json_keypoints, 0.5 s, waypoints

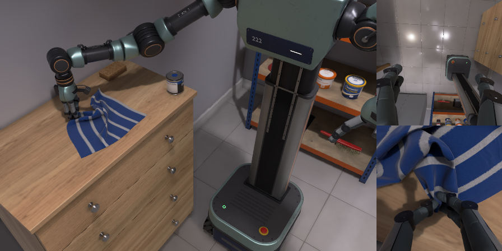R 561 -571 18, 2 0 -100, 81 58 1, 0, tips 0 -8 146, 12 3 147, -12 4 147. L 411 362 287, 0 0 -100, 0 -100 0, 126, tips 0 75 145, 12 -74 147, -12 -74 147. Camera 1059 356 854, -58 -45 -68, -60 80 -1
{"right": {"points": [559.5, -571.3, 138.2, 553.1, -576.6, 18.0, 569.4, -565.0, 18.3], "thumb": [0.0, -8.3, 145.6], "index": [11.5, 2.7, 147.0], "middle": [-11.5, 4.0, 147.1]}, "left": {"points": [411.1, 361.7, 406.9, 410.9, 288.6, 286.9, 410.9, 434.7, 286.9], "thumb": [0.0, 75.2, 145.4], "index": [11.5, -74.1, 146.5], "middle": [-11.5, -74.1, 146.5]}}

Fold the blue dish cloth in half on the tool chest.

{"right": {"points": [550.8, -558.8, 141.9, 548.4, -576.5, 22.8, 561.1, -561.1, 21.9], "thumb": [0.0, 12.5, 134.4], "index": [11.5, -13.7, 138.6], "middle": [-11.5, -12.8, 138.8]}, "left": {"points": [411.3, 361.4, 406.9, 411.2, 288.3, 286.9, 411.2, 434.4, 287.0]}}
